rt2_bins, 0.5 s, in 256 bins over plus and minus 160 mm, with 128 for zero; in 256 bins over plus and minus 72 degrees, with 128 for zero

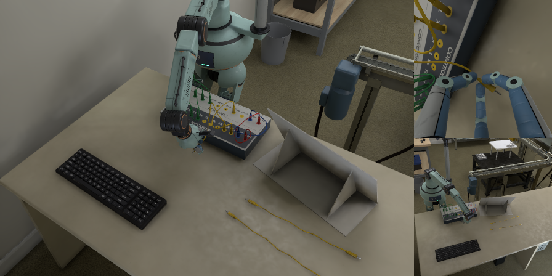R 507 273 53, -47 1 -88, 88 -2 -47, 11, tips 0 -20 146, 10 1 141, -11 0 141. Base. Camera 1338 882 1147, -58 -39 -71, -56 83 0

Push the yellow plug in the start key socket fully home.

0 151 107 126 127 128 82 240 128 128 128 126 128 127 129 127 127 128 128 128
